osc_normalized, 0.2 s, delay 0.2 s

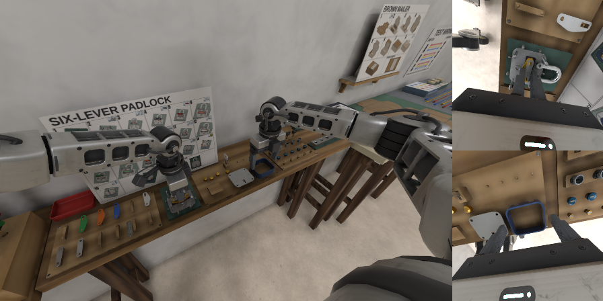R 476 -355 55, 0 0 -100, 6 -100 0, 91. L 471 -40 39, 0 0 -100, 100 5 0, 12. Base. Camera 117 -36 489, 70 -32 -64, -42 -91 0

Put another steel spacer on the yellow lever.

[0.000, 0.000, 0.000, 0.000, 0.000, 0.000, -0.66, 0.000, 0.000, 0.000, 0.000, 0.000, 0.000, 0.86, 0.000, 0.000, 0.000]
